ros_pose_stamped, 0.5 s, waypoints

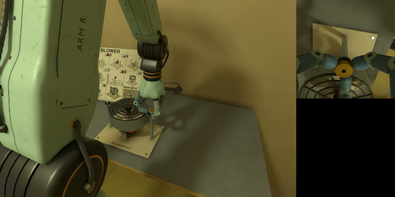R 359 0 141, 0 1 -100, -94 34 0, 23, tips 0 -22 132, 15 9 133, -16 9 133. Base. Camera -113 -190 526, 78 34 -53, 39 -92 0
pose: {position: {x: 0.3592, y: -0.0003, z: 0.1408}, orientation: {x: -0.574, y: 0.819, z: 0.003, w: 0.002}}
gripper: {position: 0.0232}
thumb: {thumb_x: 0.0000, thumb_y: -0.0223, thumb_z: 0.1322}
index: {index_x: 0.0155, index_y: 0.0091, index_z: 0.1326}
middle: {middle_x: -0.0160, middle_y: 0.0093, middle_z: 0.1326}
base: {forward: 0.0000, left: 0.0000, turn_left: 0.000}

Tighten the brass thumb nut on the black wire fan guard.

pose: {position: {x: 0.3598, y: -0.0008, z: 0.1405}, orientation: {x: -0.054, y: 0.999, z: 0.001, w: 0.000}}
gripper: {position: 0.0026}
thumb: {thumb_x: 0.0000, thumb_y: -0.0039, thumb_z: 0.1210}
index: {index_x: -0.0049, index_y: -0.0028, index_z: 0.1148}
middle: {middle_x: 0.0049, middle_y: -0.0029, middle_z: 0.1149}
base: {forward: 0.0001, left: 0.0000, turn_left: 0.000}
